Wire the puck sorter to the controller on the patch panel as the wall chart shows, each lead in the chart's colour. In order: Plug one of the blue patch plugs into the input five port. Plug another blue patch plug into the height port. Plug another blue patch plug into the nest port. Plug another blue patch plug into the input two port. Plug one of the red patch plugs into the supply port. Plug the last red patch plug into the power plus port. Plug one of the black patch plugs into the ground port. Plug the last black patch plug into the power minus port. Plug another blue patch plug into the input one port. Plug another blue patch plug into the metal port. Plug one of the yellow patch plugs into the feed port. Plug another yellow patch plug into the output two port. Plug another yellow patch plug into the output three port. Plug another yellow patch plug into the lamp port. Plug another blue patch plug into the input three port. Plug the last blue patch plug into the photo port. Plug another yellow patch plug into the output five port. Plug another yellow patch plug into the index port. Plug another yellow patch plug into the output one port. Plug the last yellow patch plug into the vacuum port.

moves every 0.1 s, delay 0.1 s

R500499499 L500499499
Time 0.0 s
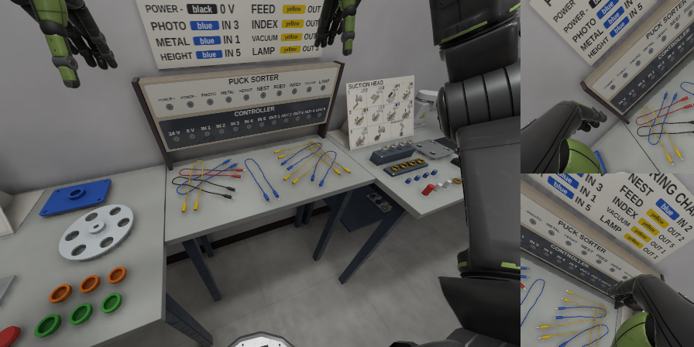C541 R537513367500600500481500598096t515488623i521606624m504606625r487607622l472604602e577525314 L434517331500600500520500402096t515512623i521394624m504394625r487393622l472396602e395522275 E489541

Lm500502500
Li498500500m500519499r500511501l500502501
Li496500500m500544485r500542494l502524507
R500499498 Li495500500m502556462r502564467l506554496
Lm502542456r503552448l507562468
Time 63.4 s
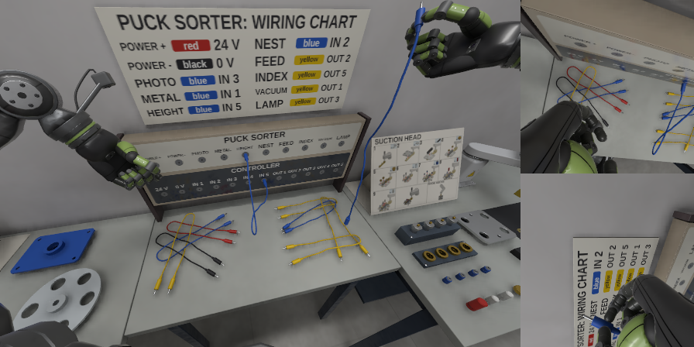C540 R566502354409465524500556583001t518534607i518556609m507545562r490543556l478542551e624545258 L445567326584549476534418454013t517473607i517433608m506457574r490460566l478461560e371553268 E513540

hold
hold
hold
hold
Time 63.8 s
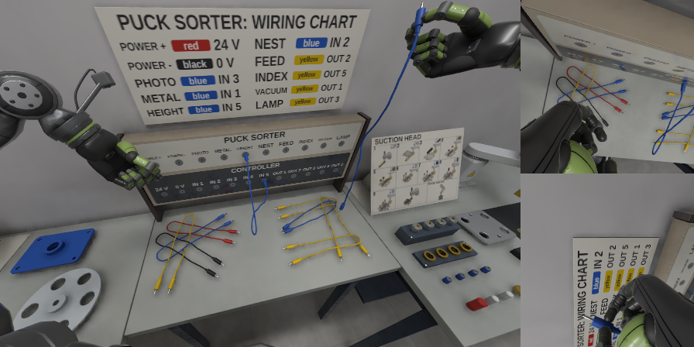C540 R566502354409465524500556583001t518534607i518556609m507545562r490543556l478542551e624545258 L445567326584549476534418454013t517473607i517433608m506457574r490460566l478461560e371553268 E513540

hold
hold
hold
hold
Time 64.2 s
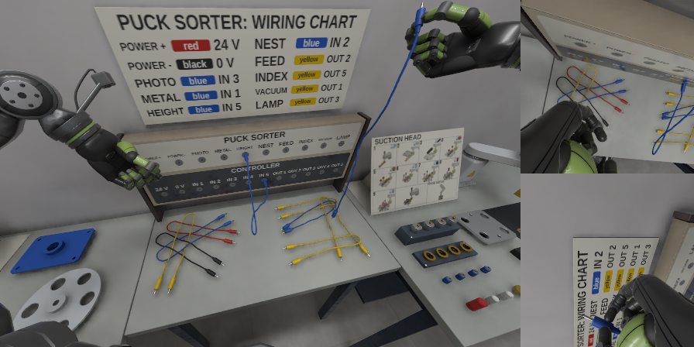C540 R566502354409465524500556583001t518534607i518556609m507545562r490543556l478542551e624545258 L445567326584549476534418454013t517473607i517433608m506457574r490460566l478461560e371553268 E513540

hold
hold
hold
hold
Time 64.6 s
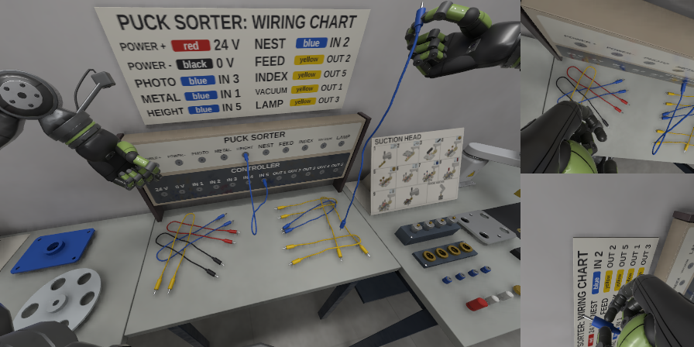C540 R566502354409465524500556583001t518534607i518556609m507545562r490543556l478542551e624545258 L445567326584549476534418454013t517473607i517433608m506457574r490460566l478461560e371553268 E513540

hold
hold
hold
hold
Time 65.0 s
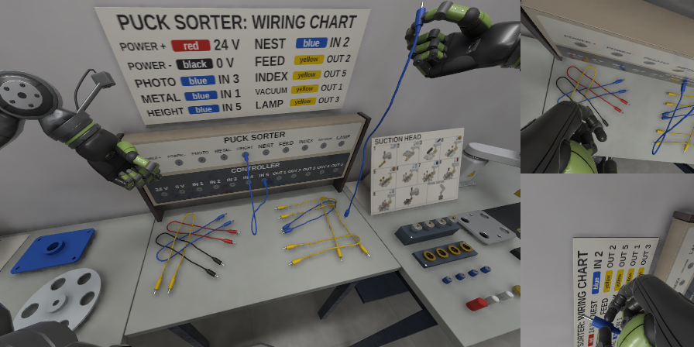C540 R566502354409465524500556583001t518534607i518556609m507545562r490543556l478542551e624545258 L445567326584549476534418454013t517473607i517433608m506457574r490460566l478461560e371553268 E513540

hold
hold
hold
hold
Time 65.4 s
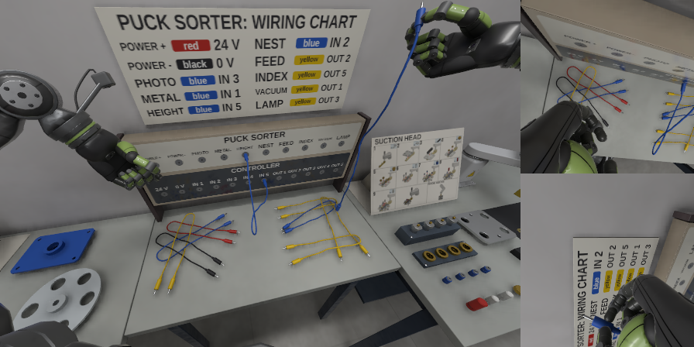C540 R566502354409465524500556583001t518534607i518556609m507545562r490543556l478542551e624545258 L445567326584549476534418454013t517473607i517433608m506457574r490460566l478461560e371553268 E513540

hold
hold
hold
hold
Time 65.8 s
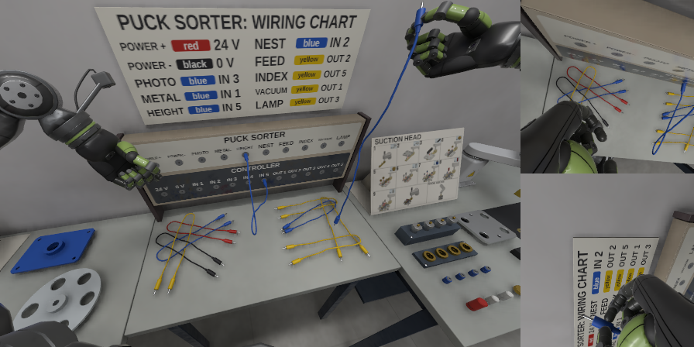C540 R566502354409465524500556583001t518534607i518556609m507545562r490543556l478542551e624545258 L445567326584549476534418454013t517473607i517433608m506457574r490460566l478461560e371553268 E513540

hold
hold
hold
hold
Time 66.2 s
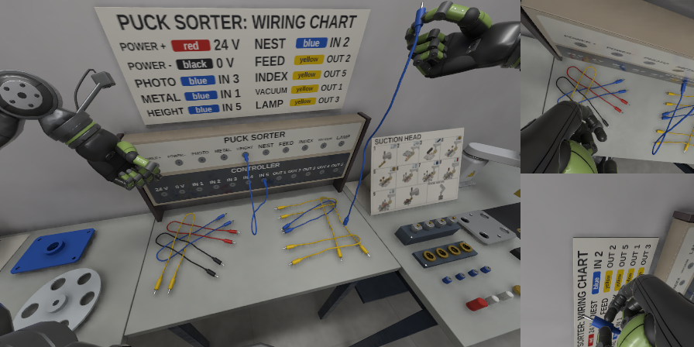C540 R566502354409465524500556583001t518534607i518556609m507545562r490543556l478542551e624545258 L445567326584549476534418454013t517473607i517433608m506457574r490460566l478461560e371553268 E513540

hold
hold
hold
hold
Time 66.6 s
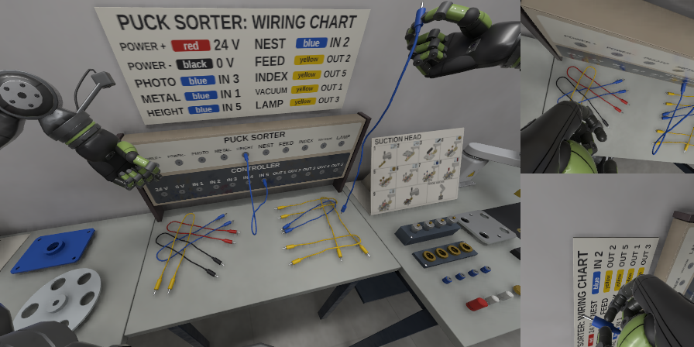C540 R566502354409465524500556583001t518534607i518556609m507545562r490543556l478542551e624545258 L445567326584549476534418454013t517473607i517433608m506457574r490460566l478461560e371553268 E513540

hold
hold
hold
hold
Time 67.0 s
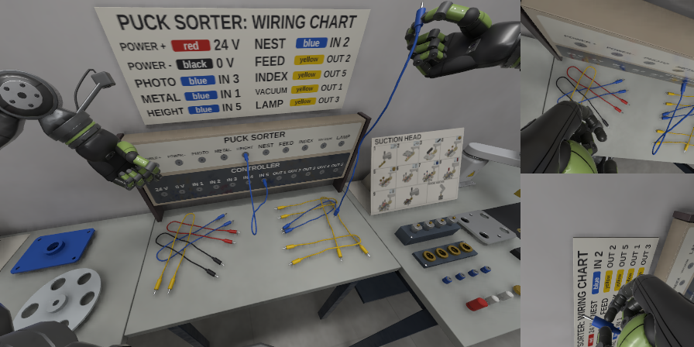C540 R566502354409465524500556583001t518534607i518556609m507545562r490543556l478542551e624545258 L445567326584549476534418454013t517473607i517433608m506457574r490460566l478461560e371553268 E513540

hold
hold
hold
hold
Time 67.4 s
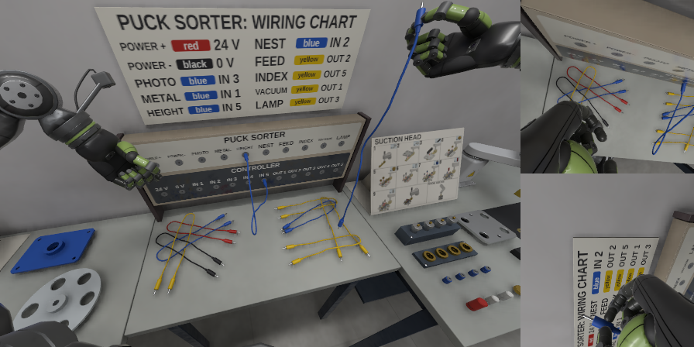C540 R566502354409465524500556583001t518534607i518556609m507545562r490543556l478542551e624545258 L445567326584549476534418454013t517473607i517433608m506457574r490460566l478461560e371553268 E513540

hold
hold
hold
hold
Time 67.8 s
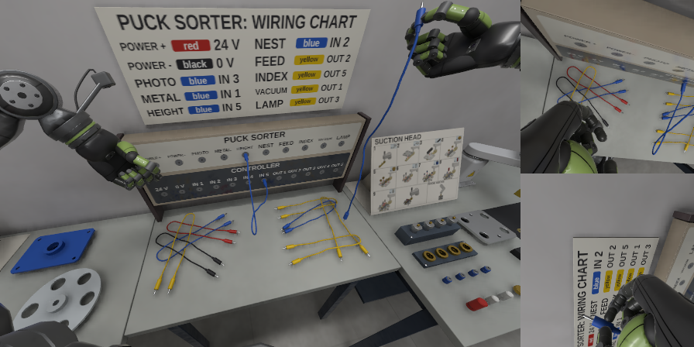C540 R566502354409465524500556583001t518534607i518556609m507545562r490543556l478542551e624545258 L445567326584549476534418454013t517473607i517433608m506457574r490460566l478461560e371553268 E513540

hold
hold
hold
hold
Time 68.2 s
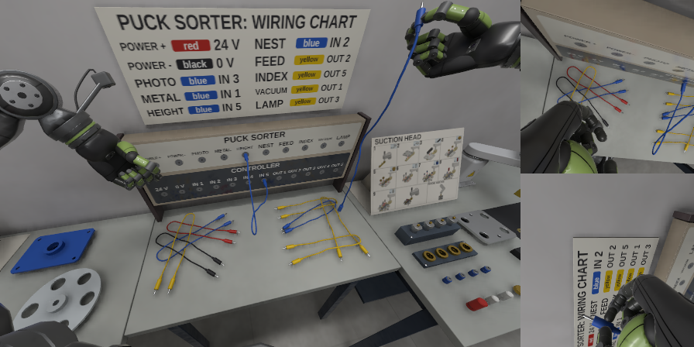C540 R566502354409465524500556583001t518534607i519556609m507545562r490543556l478542551e624545258 L445567326584549476534418454013t517473607i517433608m506457574r490460566l478461560e371553268 E513540

Rt499509495
hold
hold
hold
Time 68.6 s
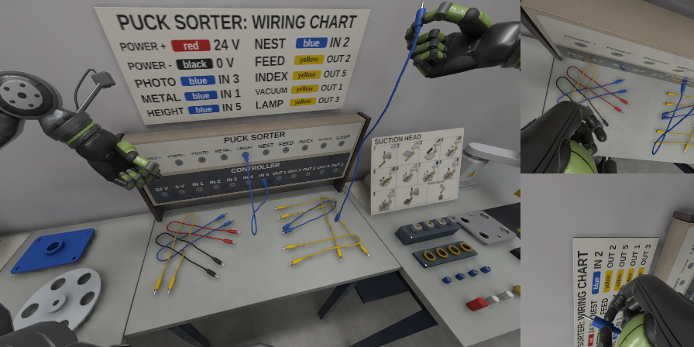C540 R566502354409465524500556583001t518535607i518556609m507545562r490543556l478542551e624545258 L445567326584549476534418454013t517473607i517433608m506457574r490460566l478461560e371553268 E513540

hold
hold
hold
hold
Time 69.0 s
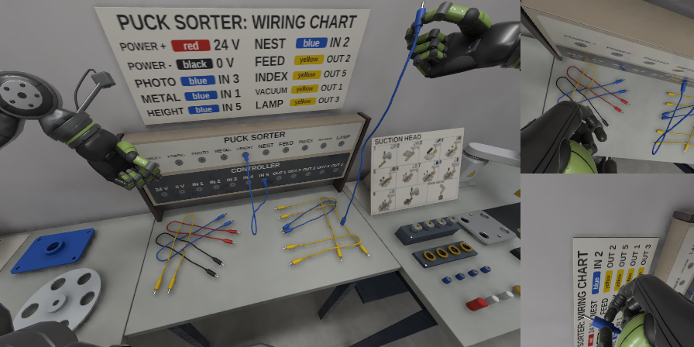C540 R566502354409465524500556583001t518535607i518556609m507545562r490543556l478542551e624545258 L445567326584549476534418454013t517473607i517433608m506457574r490460566l478461560e371553268 E513540

hold
hold
hold
hold
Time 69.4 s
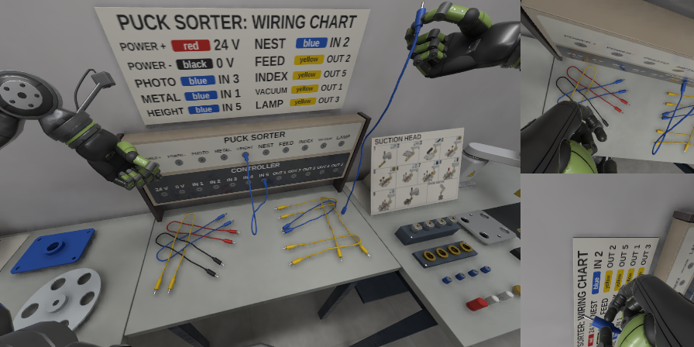C540 R566502354409465524500556583001t517535607i518556609m507545562r490543556l478542551e624545258 L445567326584549476534418454013t517473607i517433608m506457574r490460566l478461560e371553268 E513540

hold
hold
hold
hold
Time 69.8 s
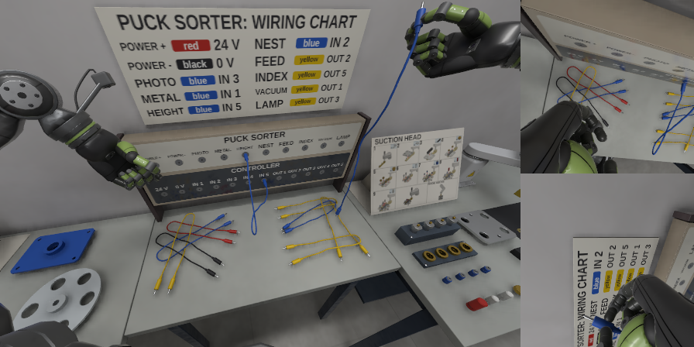C540 R566502354409465524500556583001t517535607i518556609m507545562r490543556l478542551e624545258 L445567326584549476534418454013t517473607i517433608m506457574r490460566l478461560e371553268 E513540

hold
hold
hold
hold
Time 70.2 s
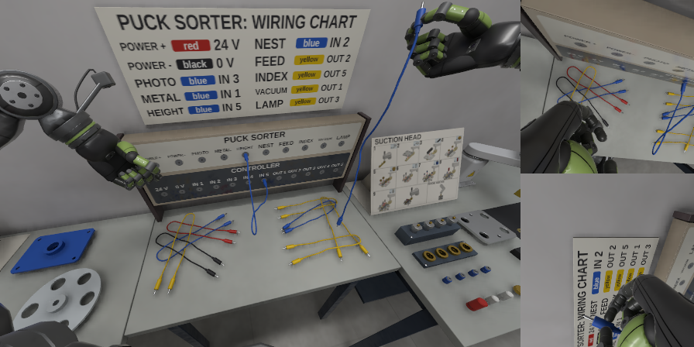C540 R566502354409465524500556583001t517535607i518556609m507545562r490543556l478542551e624545258 L445567326584549476534418454013t517473607i517433608m506457574r490460566l478461560e371553268 E513540

hold
hold
hold
hold
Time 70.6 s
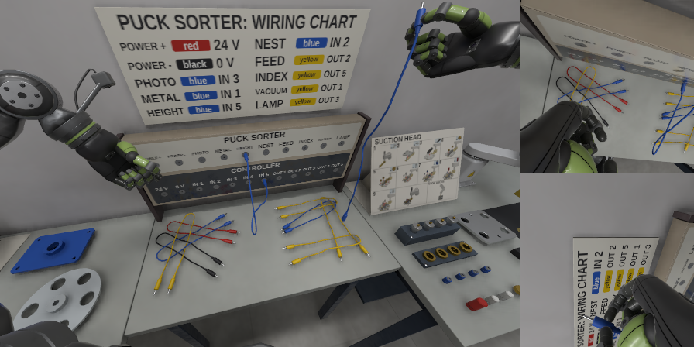C540 R566502354409465524500556583001t517535607i518556609m507545562r490543556l478542551e624545258 L445567326584549476534418454013t517473607i517433608m506457574r490460566l478461560e371553268 E513540

hold
hold
hold
hold
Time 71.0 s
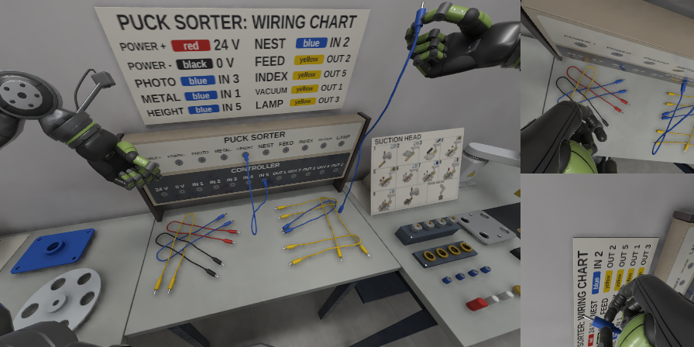C540 R566502354409465524500556583001t517535607i518556609m507545562r490543556l478542551e624545258 L445567326584549476534418454013t517473607i517433608m506457574r490460566l478461560e371553268 E513540

hold
hold
hold
hold
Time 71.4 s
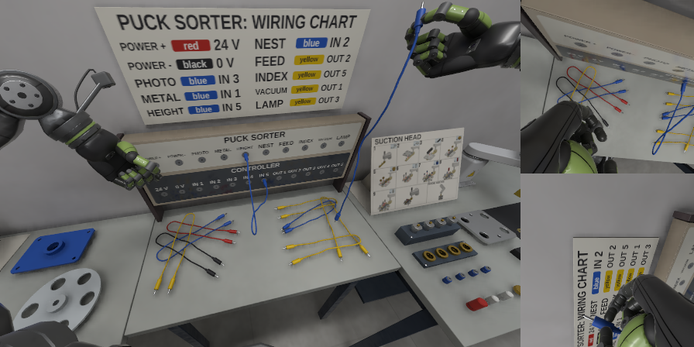C540 R566502354409465524500556583001t517535607i518556609m507545562r490543556l478542551e624545258 L445567326584549476534418454013t517473607i517433608m506457574r490460566l478461560e371553268 E513540

hold
hold
hold
hold
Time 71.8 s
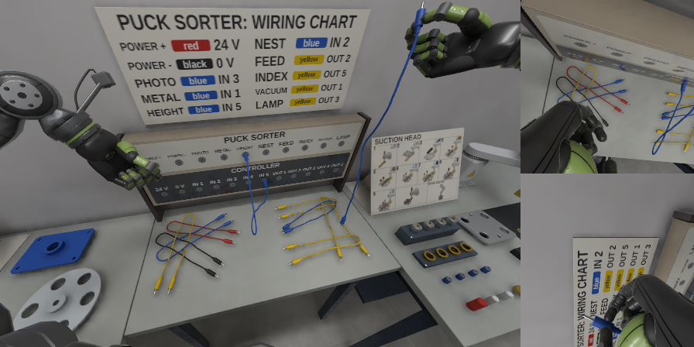C540 R566502354409465524500556583001t517535607i518556609m507545562r490543556l478542551e624545258 L445567326584549476534418454013t517473607i517433608m506457574r490460566l478461560e371553268 E513540

hold
hold
hold
hold
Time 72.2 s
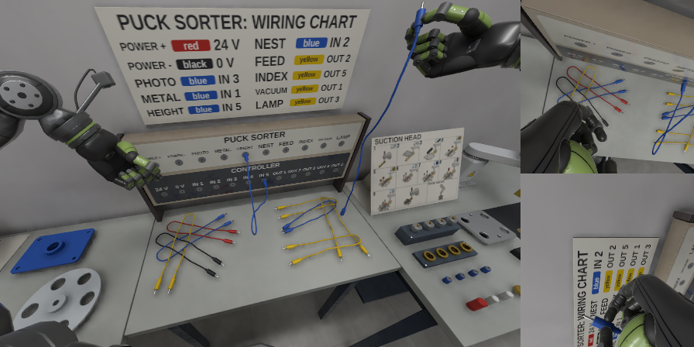C540 R566502354409465524500556583001t517535607i518556609m507545562r490543556l478542551e624545258 L445567326584549476534418454013t517473607i517433608m506457574r490460566l478461560e371553268 E513540

hold
hold
hold
hold
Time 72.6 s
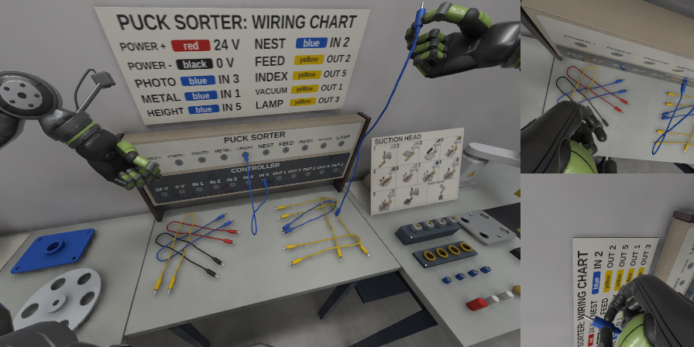C540 R566502354409465524500556583001t517535607i519556609m507545562r490543556l478542551e624545258 L445567326584549476534418454013t517473607i517433608m506457574r490460566l478461560e371553268 E513540

hold
hold
hold
hold
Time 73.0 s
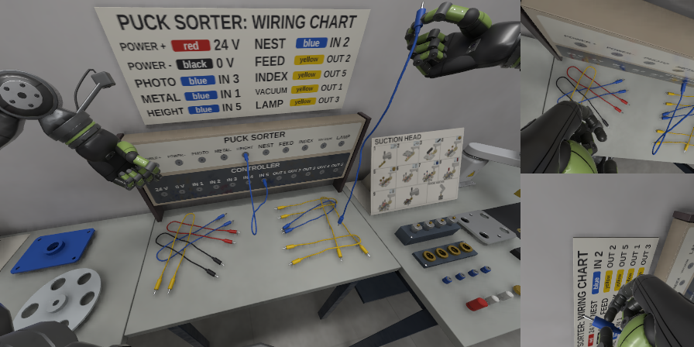C540 R566502354409465524500556583001t517535607i519556609m507545562r490543556l478542551e624545258 L445567326584549476534418454013t517473607i517433608m506457574r490460566l478461560e371553268 E513540

hold
hold
hold
hold
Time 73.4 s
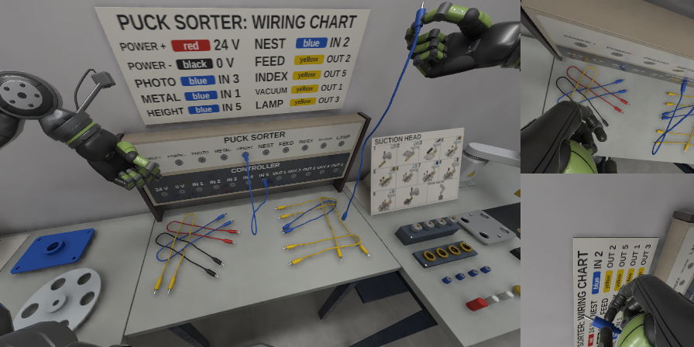C540 R566502354409465524500556583001t517535607i519556609m507545562r490543556l478542551e624545258 L445567326584549476534418454013t517473607i517433608m506457574r490460566l478461560e371553268 E513540

hold
hold
hold
hold
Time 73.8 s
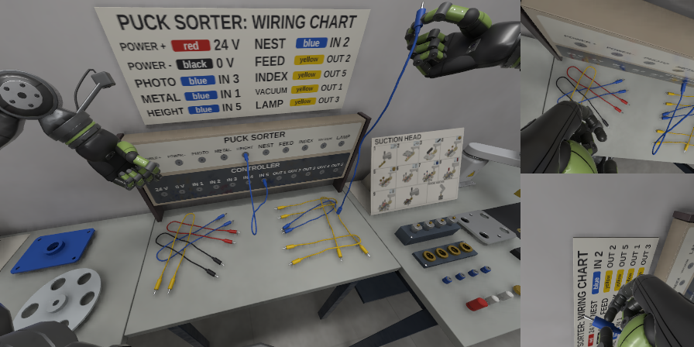C540 R566502354409465524500556583001t517535607i519556609m507545562r490543556l478542551e624545258 L445567326584549476534418454013t517473607i517433608m506457574r490460566l478461560e371553268 E513540

hold
hold
hold
hold
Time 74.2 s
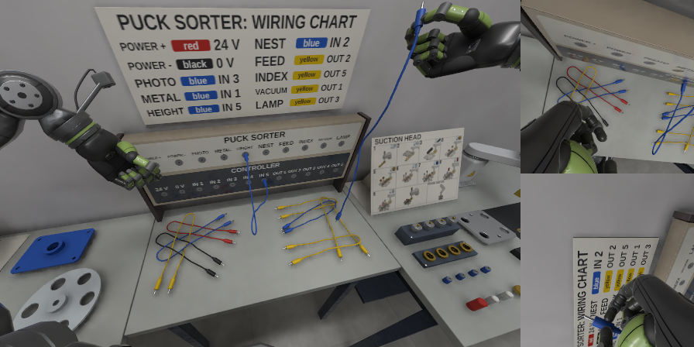C540 R566502354409465524500556583001t517535607i519556609m507545562r490543556l478542551e624545258 L445567326584549476534418454013t517473607i517433608m506457574r490460566l478461560e371553268 E513540

hold
hold
hold
hold
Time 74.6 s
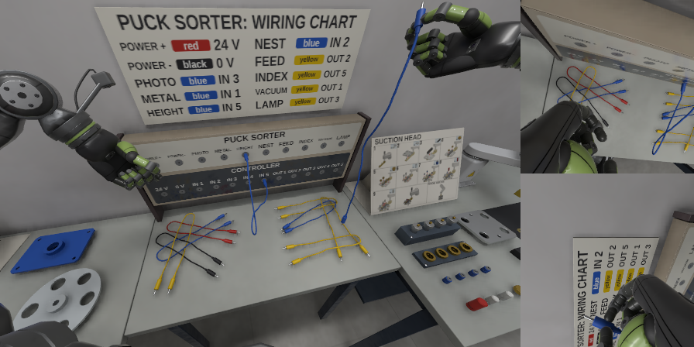C540 R566502354409465524500556583001t517535607i519556609m507545562r490543556l478542551e624545258 L445567326584549476534418454013t517473607i517433608m506457574r490460566l478461560e371553268 E513540

hold
hold
hold
hold
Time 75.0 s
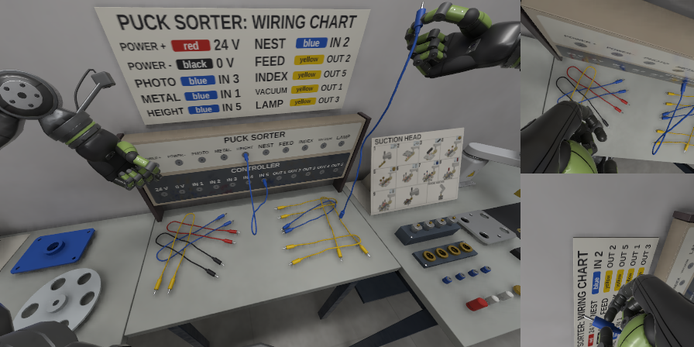C540 R566502354409465524500556583001t517535607i519556609m507545562r490543556l478542551e624545258 L445567326584549476534418454013t517473607i517433608m506457574r490460566l478461560e371553268 E513540

hold
hold
hold
hold
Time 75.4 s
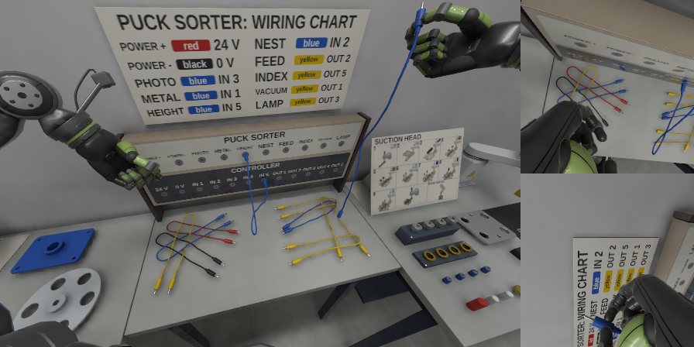C540 R566502354409465524500556583001t517535607i519556609m507545562r490543556l478542551e624545258 L445567326584549476534418454013t517473607i517433608m506457574r490460566l478461560e371553268 E513540

hold
hold
hold
hold
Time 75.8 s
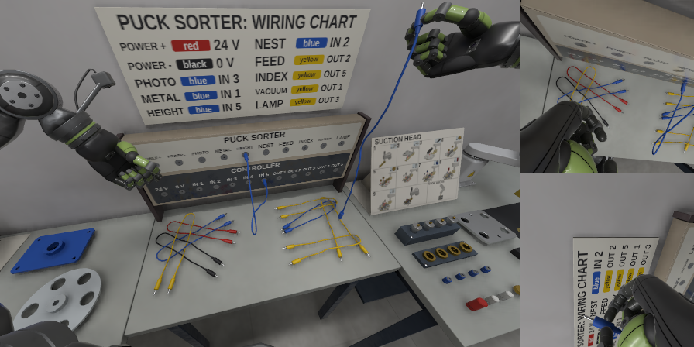C540 R566502354409465524500556583001t517535607i519556609m507545562r490543556l478542551e624545258 L445567326584549476534418454013t517473607i517433608m506457574r490460566l478461560e371553268 E513540

hold
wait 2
R500503499499501499500
R501509500497502498500
R502518501494503497500
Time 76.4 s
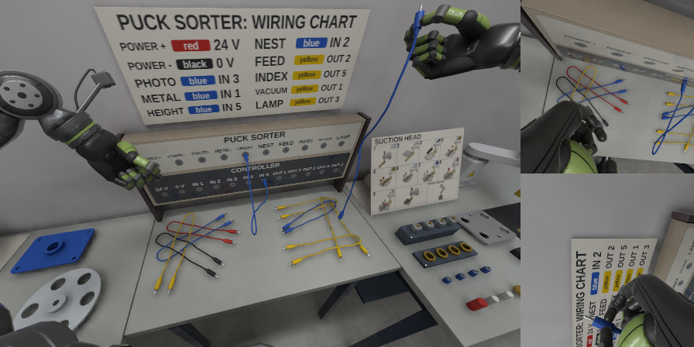C540 R566504355409467526502558582001t517535607i519556609m507545562r490543556l478542551e624545257 L445567326584549476534418454013t517473607i517433608m506457574r490460566l478461560e371553268 E513540

R502525501492503496500
R501529501492504495500
R497532502492504494500
R490533502492504494500
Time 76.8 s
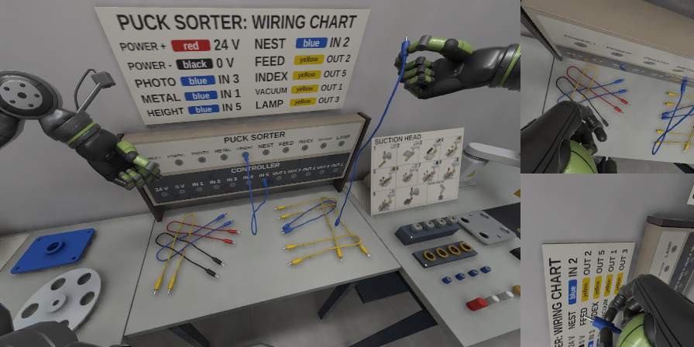C540 R566516356409477534511566574001t517535607i519556609m507545562r490543556l478542551e625545255 L445567326584549476534418454013t517473607i517433608m506457574r490460566l478461560e371553268 E513540

R482532503493504494500
R471526505494504494500t501509495i502490493
R461519507494504494500t501508496i502491494e490482514
R454513508493504494500t501509495i502490493e484476521
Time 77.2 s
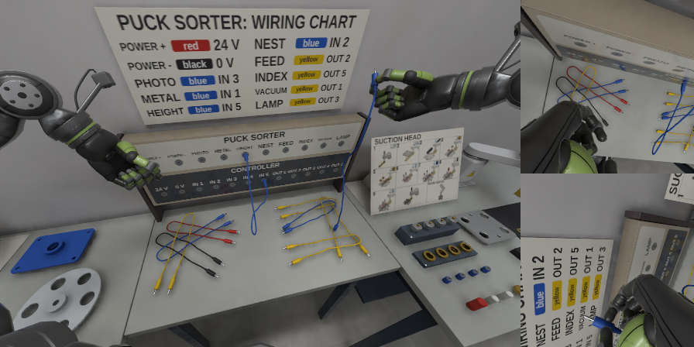C540 R554529359410488541521572566001t517535606i518556609m507545562r490543556l478542551e623542257 L445567326584549476534418454013t517473607i517433608m506457574r490460566l478461560e371553268 E513540

R452512508493504494500e480475524
R454520504491504492500t501511494i502488492e478475523
R458530499489505489500t501508496i502491494r500501499
R463542494486507486500
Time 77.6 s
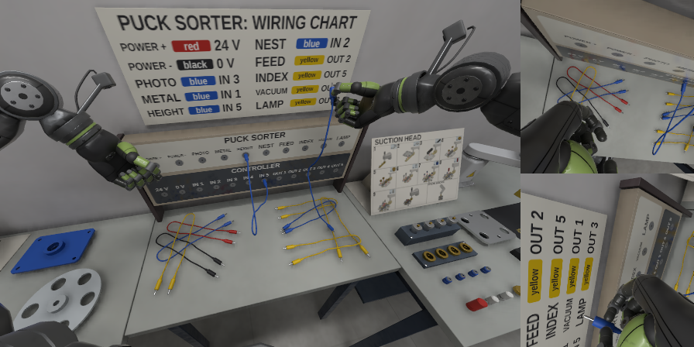C540 R533541361413509548537577553001t517535606i521556609m507545562r490543556l478542551e615532267 L445568326584549476534418454013t517473607i517433608m506457574r490460566l478461560e371553268 E513540

R466552490484507483500
R467557489483506482500t501510495i501489493e465483527
R466558490483505482500t502512493i503488492e458486531
R466556491483504482500t502514492i502486491e452491533
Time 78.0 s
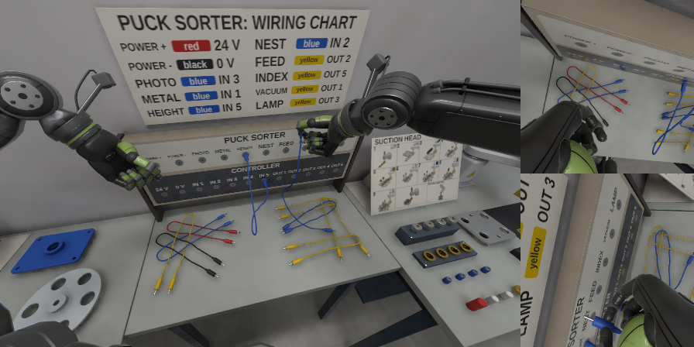C540 R520564358422539549558575532001t517534607i521555608m507545562r490543556l478542551e601524278 L445567326584549476534418454013t517473607i517433608m506457574r490460566l478461560e371553268 E513540

R467552493484503482500t502516491i501485490e449497533
R472543500487502485500t503517490i504484489e451504529
R477531509491500490500e457509524
R483519517495500495500t502512494i503488493
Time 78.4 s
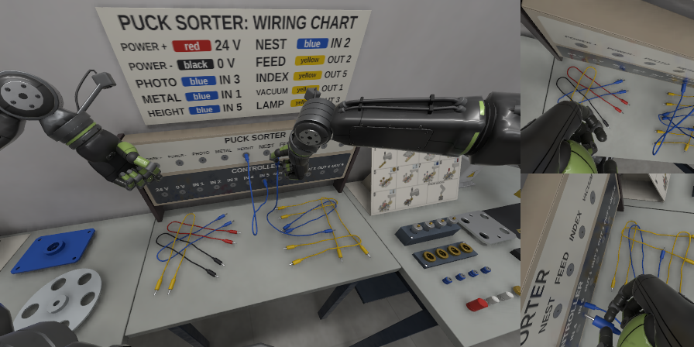C540 R508584358435563542574565517001t517535607i519556608m507545562r490543556l478542551e581525290 L445567326584549476534418454013t517473607i517433608m506457574r490460566l478461560e372553268 E513540

R489509522t501509496i502491495
R493504519
R496501512500500500500t501511494i502490493
R498499505t501510495i502490494
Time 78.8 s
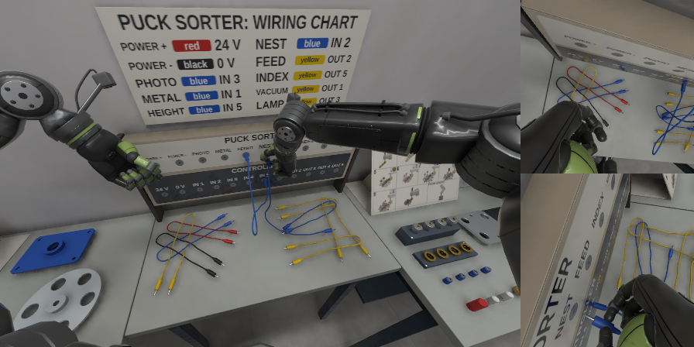C540 R504587367436565540575564516001t517534607i519556609m507545562r490543556l478542551e573530294 L445567326584549476534418454013t517473607i517433608m506457574r490460566l478461560e372553268 E513540

Rt501509496i502491495
hold
Ri500491494
hold
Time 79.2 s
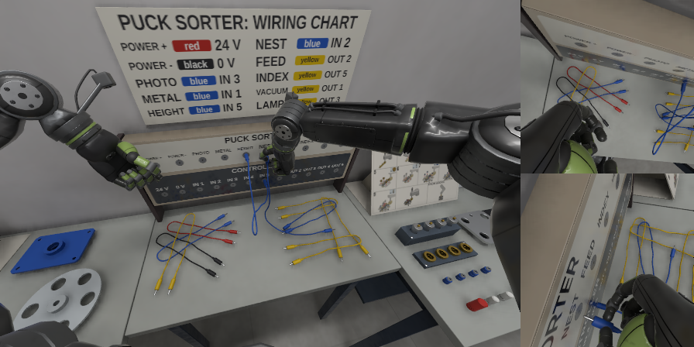C540 R504587367436565540575564516001t517535607i520556609m507545562r490543556l478542551e573530294 L445567326584549476534418454013t517473607i517433608m506457574r490460566l478461560e372553268 E513540

hold
R502498500
hold
hold
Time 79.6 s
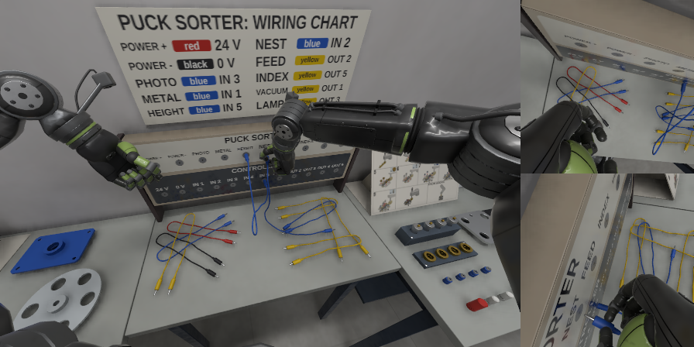C540 R504587367436565540575564516001t517534607i518556609m507545562r490543556l478542551e573530294 L445567326584549476534418454013t517473607i517433608m506457574r490460566l478461560e372553268 E513540

hold
hold
R500500500
R500501502
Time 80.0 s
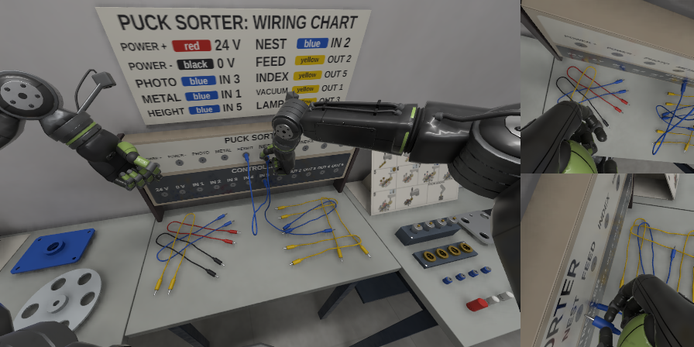C540 R504587368436565541575564516001t517534607i518556609m507545562r490543556l478542551e572530294 L445567326584549476534418454013t517473607i517433608m506457574r490460566l478461560e372553268 E513540

R500500503
R500499504
R500498503
R500498503501500500500
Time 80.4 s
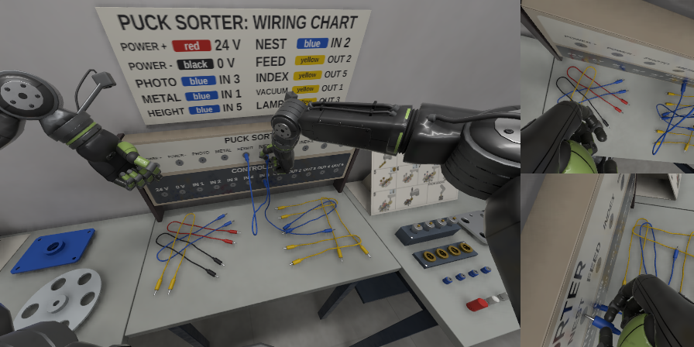C540 R504588370436565540575564516001t517534607i518556609m507545562r490543556l478542551e571531295 L445567326584549476534418454013t517473607i517433608m506457574r490460566l478461560e372553268 E513540

R502496503501499500500
R504494504502499500500t502511494i502489493
R505494505t503512493i503488492
R503496505501499500500t503514492i503486491
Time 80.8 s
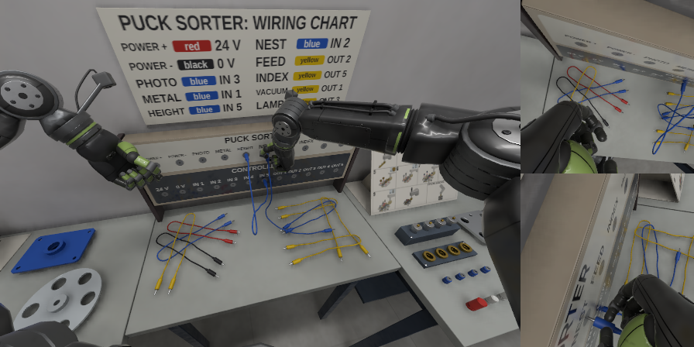C540 R504587371435565541575564518001t517535607i518556609m507545562r490543556l478542551e571531295 L445567326584549476534418454013t517473607i517433608m506457574r490460566l478461560e372553269 E513540

R502497504t503516491i503485489
Rt504517490i504483488
Rt504518489i504482487
R501497501501500501500
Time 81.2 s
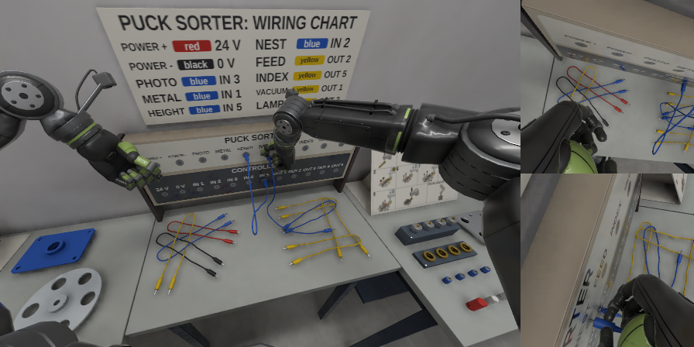C540 R505587372435565540575564518001t516535606i519556609m507545562r490543556l478542551e571532295 L445567326584549476534418454013t517473607i517433608m506457574r490460566l478461560e372553269 E513540

hold
hold
hold
hold
